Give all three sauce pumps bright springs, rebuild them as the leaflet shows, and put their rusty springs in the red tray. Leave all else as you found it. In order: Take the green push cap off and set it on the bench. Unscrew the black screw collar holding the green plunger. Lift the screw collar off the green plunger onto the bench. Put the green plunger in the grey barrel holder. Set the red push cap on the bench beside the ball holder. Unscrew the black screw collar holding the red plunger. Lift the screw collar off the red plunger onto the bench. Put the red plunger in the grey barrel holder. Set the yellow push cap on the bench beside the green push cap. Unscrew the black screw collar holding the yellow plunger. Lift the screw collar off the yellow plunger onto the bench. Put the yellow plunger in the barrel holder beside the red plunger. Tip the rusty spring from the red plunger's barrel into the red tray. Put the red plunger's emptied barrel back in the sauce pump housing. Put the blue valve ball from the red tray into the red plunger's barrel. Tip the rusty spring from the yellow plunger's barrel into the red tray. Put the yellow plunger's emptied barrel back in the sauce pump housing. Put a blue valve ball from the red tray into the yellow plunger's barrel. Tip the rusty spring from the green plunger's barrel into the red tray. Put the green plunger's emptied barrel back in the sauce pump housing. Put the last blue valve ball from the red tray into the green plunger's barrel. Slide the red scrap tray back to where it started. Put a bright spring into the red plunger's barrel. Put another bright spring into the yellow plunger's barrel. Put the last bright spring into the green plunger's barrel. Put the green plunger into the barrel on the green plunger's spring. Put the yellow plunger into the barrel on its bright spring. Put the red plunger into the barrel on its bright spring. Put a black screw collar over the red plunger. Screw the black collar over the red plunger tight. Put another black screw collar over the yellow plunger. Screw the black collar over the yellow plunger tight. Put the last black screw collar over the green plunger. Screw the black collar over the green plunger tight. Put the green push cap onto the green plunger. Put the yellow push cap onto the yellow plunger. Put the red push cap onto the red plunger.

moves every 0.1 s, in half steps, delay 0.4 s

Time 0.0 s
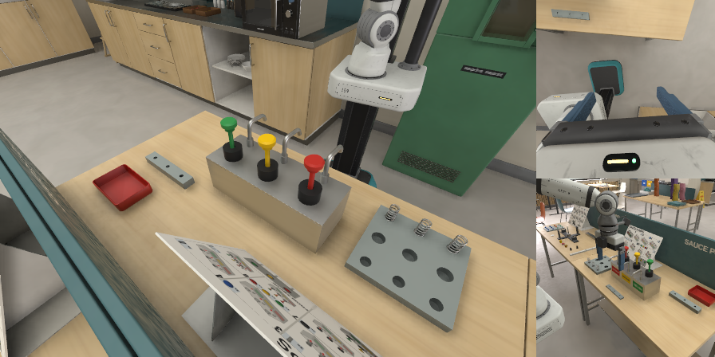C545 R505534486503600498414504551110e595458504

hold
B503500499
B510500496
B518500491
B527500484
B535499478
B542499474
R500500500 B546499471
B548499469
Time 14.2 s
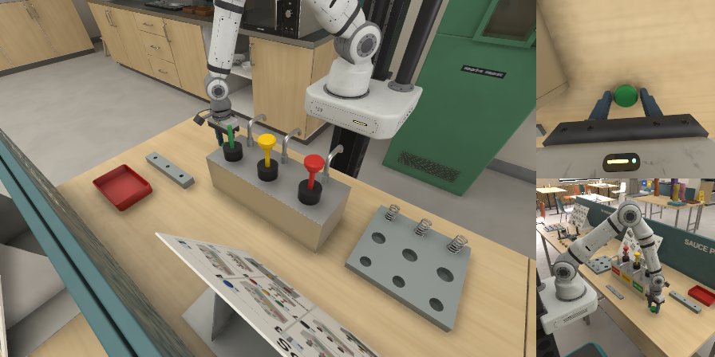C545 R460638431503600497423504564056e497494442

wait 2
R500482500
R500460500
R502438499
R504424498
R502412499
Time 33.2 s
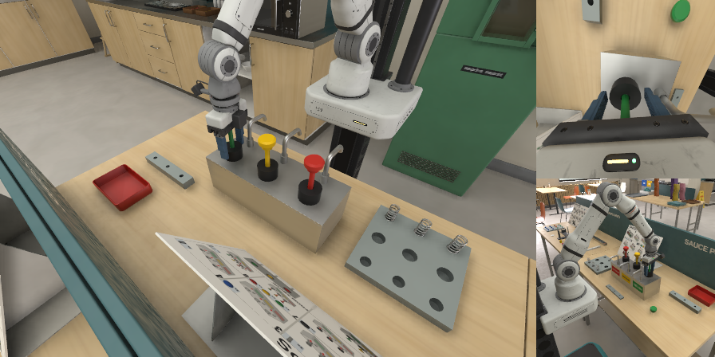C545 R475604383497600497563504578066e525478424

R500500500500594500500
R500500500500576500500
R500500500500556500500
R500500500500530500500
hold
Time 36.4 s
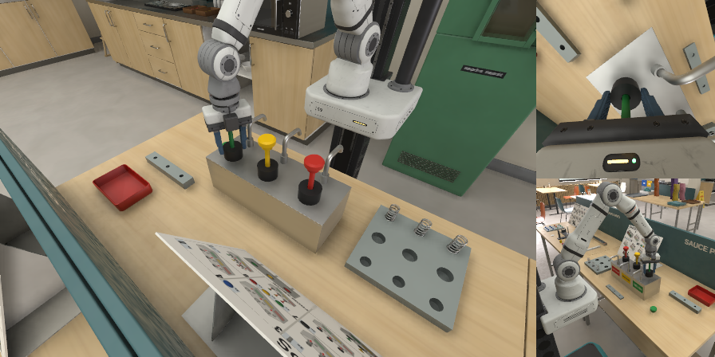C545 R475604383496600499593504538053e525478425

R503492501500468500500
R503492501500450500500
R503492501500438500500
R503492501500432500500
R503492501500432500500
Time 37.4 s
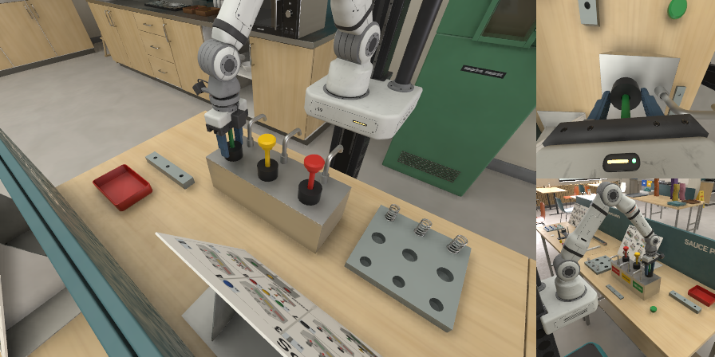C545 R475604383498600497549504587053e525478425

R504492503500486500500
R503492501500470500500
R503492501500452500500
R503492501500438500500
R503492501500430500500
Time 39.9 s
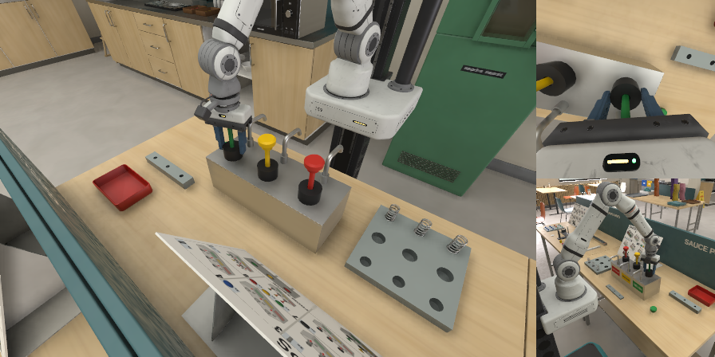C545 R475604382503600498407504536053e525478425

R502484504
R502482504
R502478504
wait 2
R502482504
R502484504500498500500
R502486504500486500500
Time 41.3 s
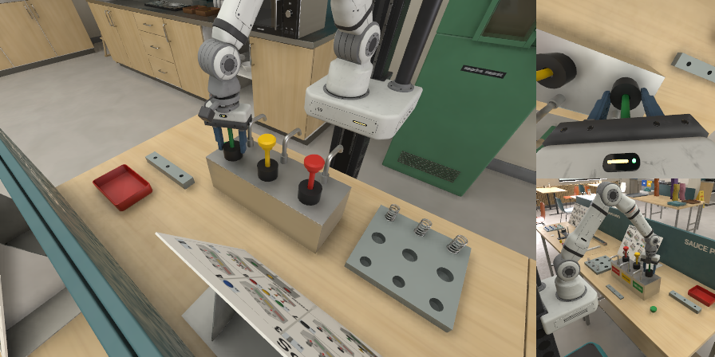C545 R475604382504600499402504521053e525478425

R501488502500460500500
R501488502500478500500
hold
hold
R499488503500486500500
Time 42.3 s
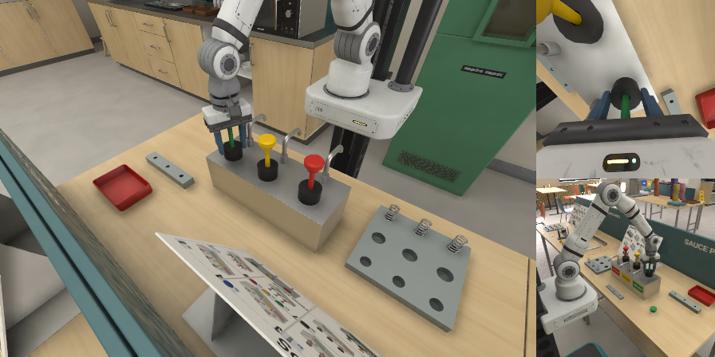C545 R475603382504600501413504450053e525478425

R499486503500444500500
R499486503501460502500
R499486503501478502500
hold
hold
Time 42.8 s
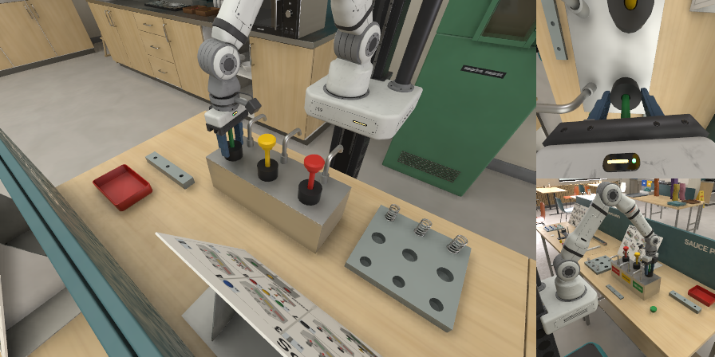C545 R476603382502600503455504411053e525478425

R499486503500486500500
R499486503500468500500
R499488503500450500500
R499488503501438502500
R499488503501432502500
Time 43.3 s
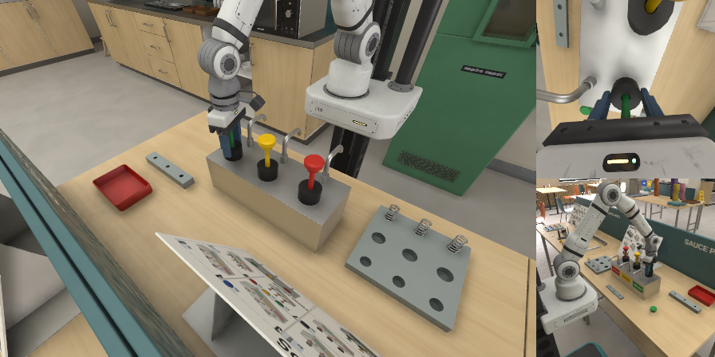C545 R476603382502600503467504406053e525478425

R499488503500432500500
R499488503500444500500
R499488503501460502500
R499488503501478502500
hold
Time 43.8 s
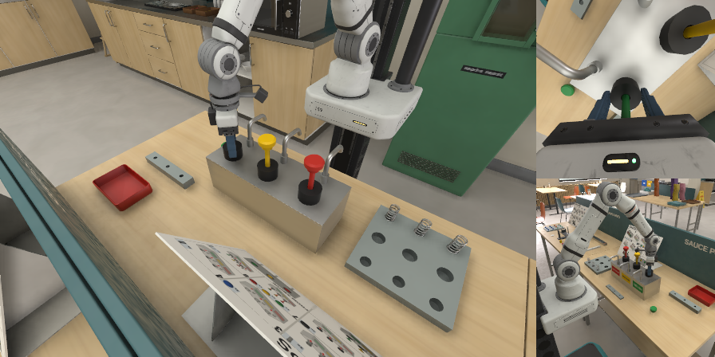C545 R476603382500600504516504401053e525478425

hold
R498494501
R498498501500500500514
R498498501500500500513
hold
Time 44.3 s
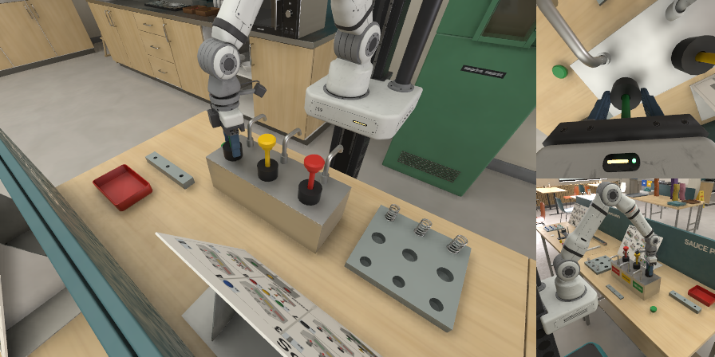C545 R476603382499600504540504408053e525478425

hold
R503502501500504500500
R503502501500520500500
R501500502500542500500
R500500500500568500500
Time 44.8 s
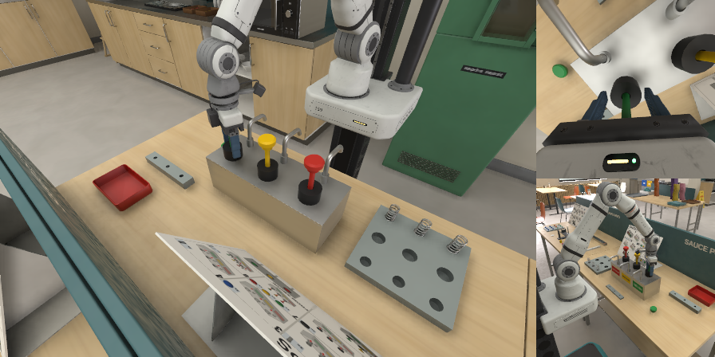C545 R476603382499600504540504408066e525478425

R500500500500586500500
R500500500500594500500
R501500502500598500500
R501500502500598500500
R500500500500598500500
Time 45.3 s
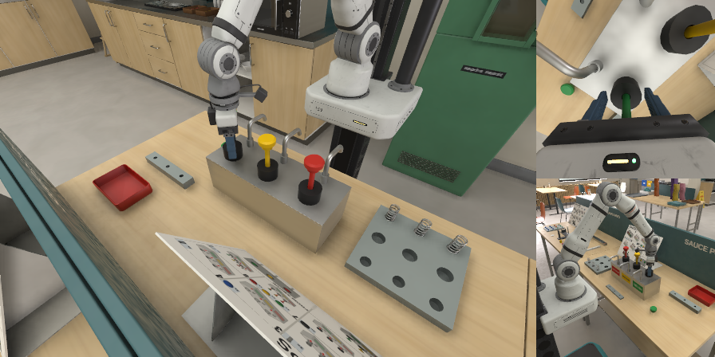C545 R476603382500600504502504400066e525478425

R500500500502598499500
R500498500502596499500
R500498500500596500500
R502500499500598500500
R500500500500598500500
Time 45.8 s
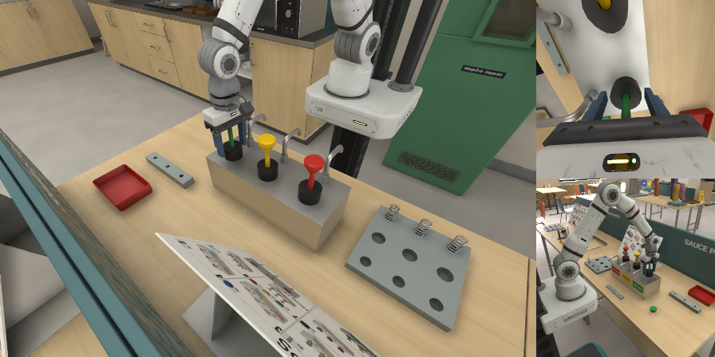C545 R475604382503600502422504437066e525478425

R500500500500596500500
R500500500500596500500
R500500500500598500500
R500498500500598500500
R500498500500598500500
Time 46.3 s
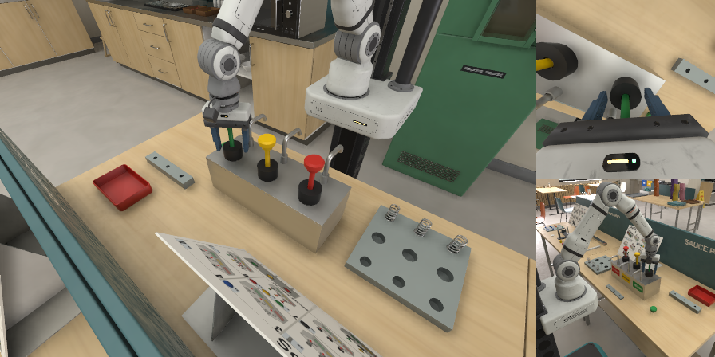C545 R475604382504600499405504532066e525478425

R500498500500598500500
R500500500500596500500
R500500500500596500500
R500500500500598500500
R501500502500598500500
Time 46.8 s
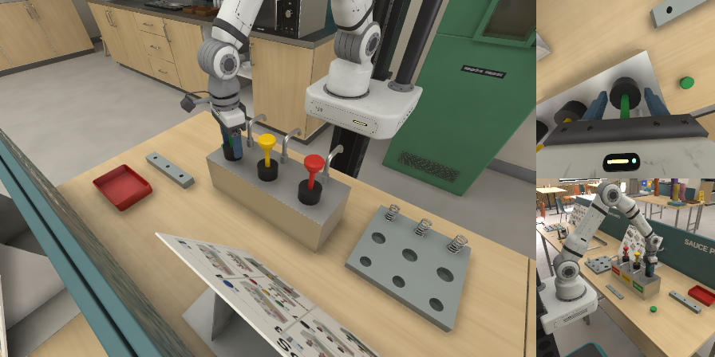C545 R474603383501600496460504591066e525478425

R503500501500598500500
R500498500500598500500
R500498500500596500500
R500500500500596500500
R500500500500598500500
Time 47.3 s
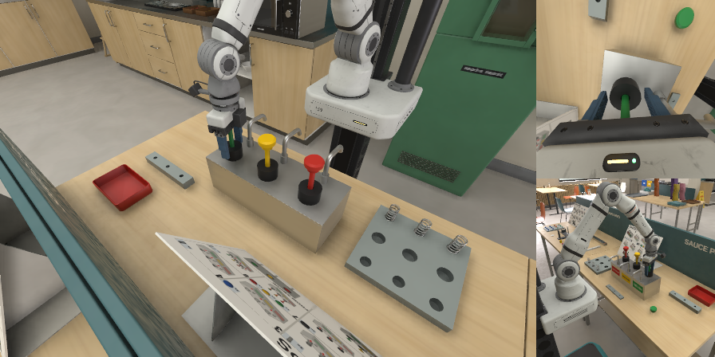C545 R475604383498600497556504583066e525478425

R500498500500598500500
R500498500501594502500
R500498500501576502500
R500500500500554500500
R500500500500530500500
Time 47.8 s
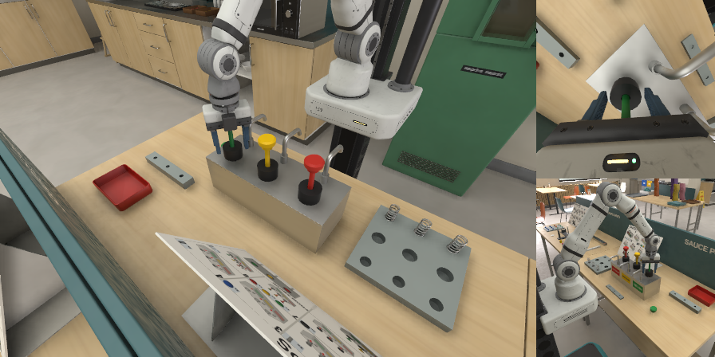C545 R476603383497600500600503506066e525478425

hold
hold
R501500502500500500460
R501500502500500500460
R500498500500500500460
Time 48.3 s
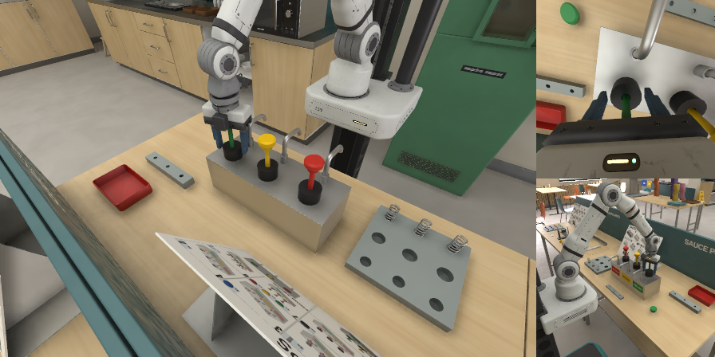C545 R476603383497600502593504463066e525478425

R500498500500500500460
R500498500498500501490
R500498500498500501490
R500498500500500500490
hold
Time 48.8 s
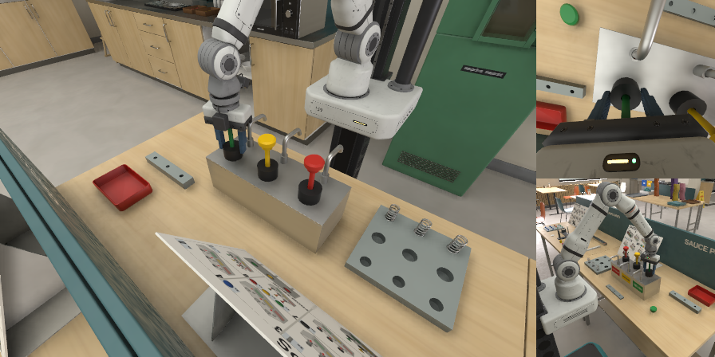C545 R476603383497600502593504463052e525478425

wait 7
R500490500
R500486500500496500500
R500484500500482500500
R500484500500464500500
R500484500500442500500
R500484500498426501500
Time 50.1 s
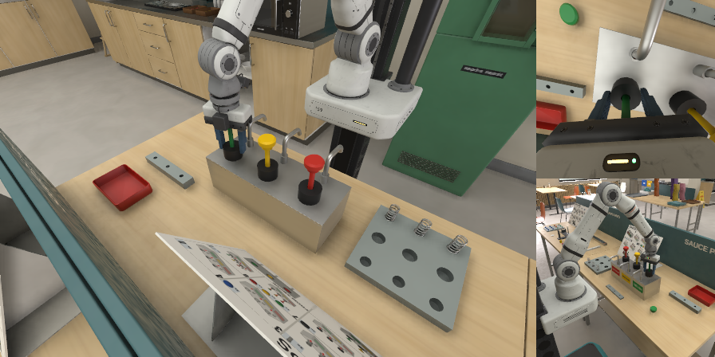C545 R476603383497600502593504463052e525478425

R500484500498418501500
R500484500498416501500
R500484500500416500500
R500486500500416500500
R500486500500416500500
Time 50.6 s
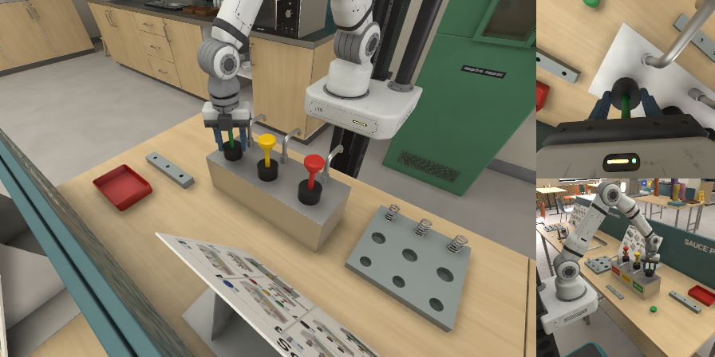C545 R476603383496600501600504504052e525478425

R500486500500420500500
R500486500500434500500
R500486500500452500500
R501486502500474500500
hold
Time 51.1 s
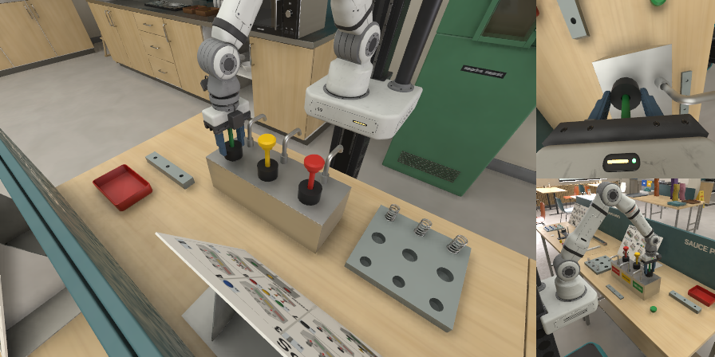C545 R475603383497600498568504574052e525478425

hold
R501486502500486500500
R501486502500470500500
R503486501500452500500
R503486501500438500500
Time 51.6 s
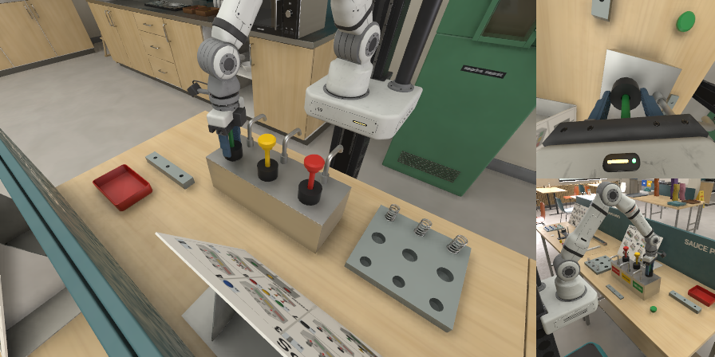C545 R475603383498600497536504593052e525478425

R503486501500432500500
R503486501500434500500
R503486501500444500500
R504486503500460500500
R504486503500478500500
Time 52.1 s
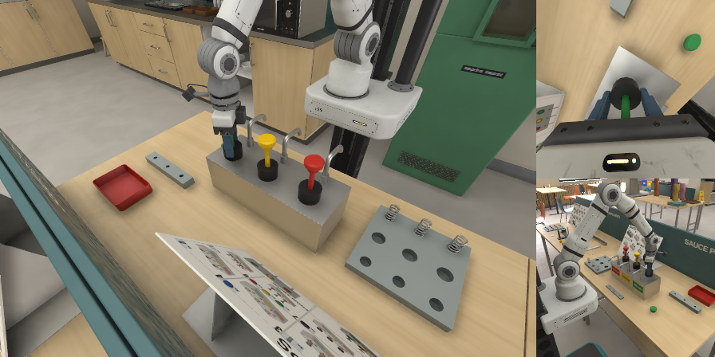C545 R474603383499600496503504600052e525478425

hold
hold
R504486503500486500500
R503486501500470500500
R504486503500452500500
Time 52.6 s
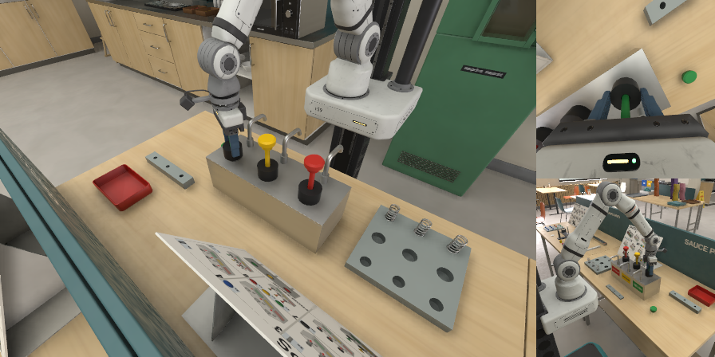C545 R474603383501600496459504591052e525478425

R504486503500438500500
R504488503500432500500
R502488504500434500500
R501488502500446500500
R501488502500460500500
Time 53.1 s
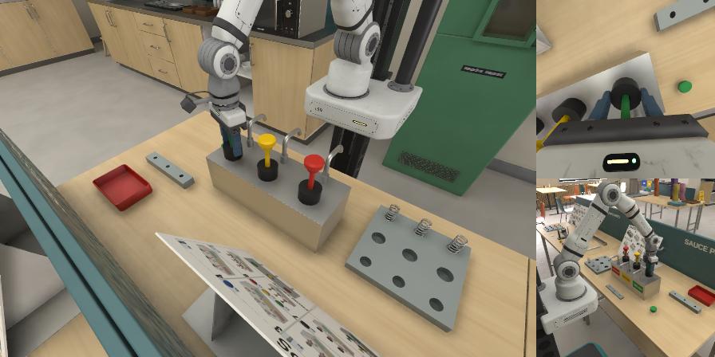C545 R474603382502600497436504577052e525477425

R501488502500478500500
hold
hold
R502488504500486500500
R502488504500468500500
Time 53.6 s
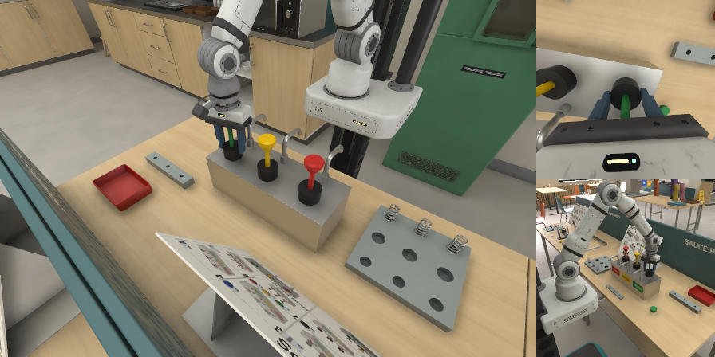C545 R475603382503600498407504537052e525478425

R502488504500450500500
R502488504500438500500
R502488504500432500500
R502488504500432500500
R502488504500444500500
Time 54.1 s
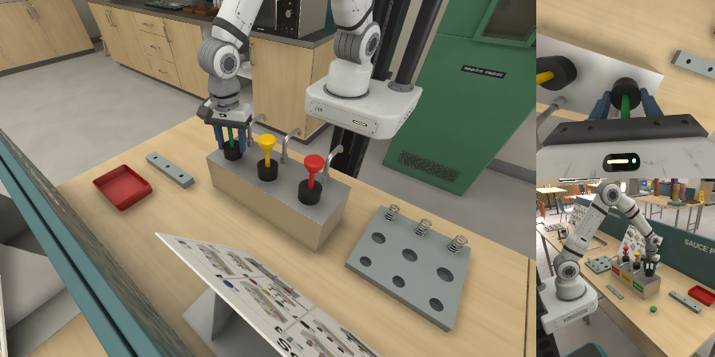C545 R475603382504600498403504526052e525478425

R502488504500460500500
R501488502500478500500
hold
hold
R499488503500486500500
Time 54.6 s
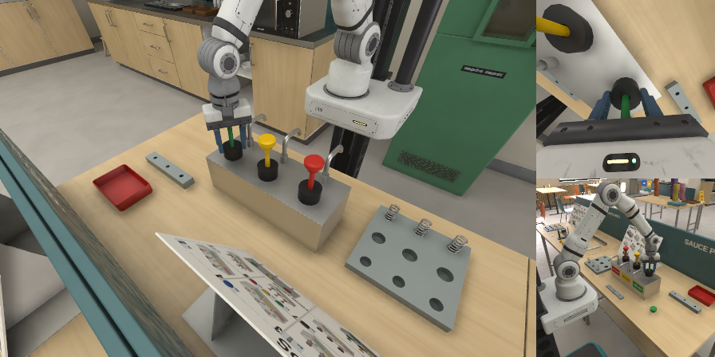C545 R475603382504600501406504466052e525477425

R499488503500468500500
R499488503500450500500
R499488503500438500500
R499488503500432500500
R499488503501432502500
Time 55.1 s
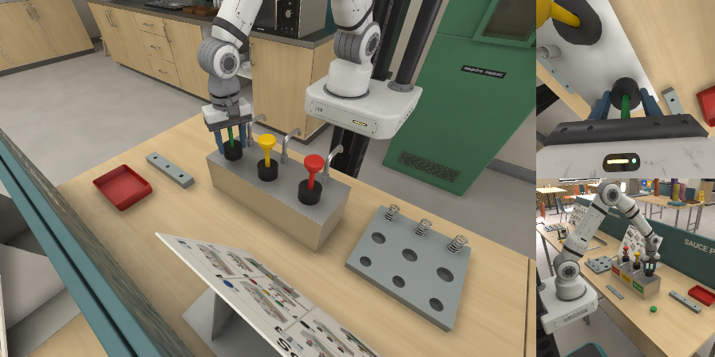C545 R475603382504600501412504453052e525478425

R499488503501444502500
R499488503500460500500
R499488503500478500500
hold
hold
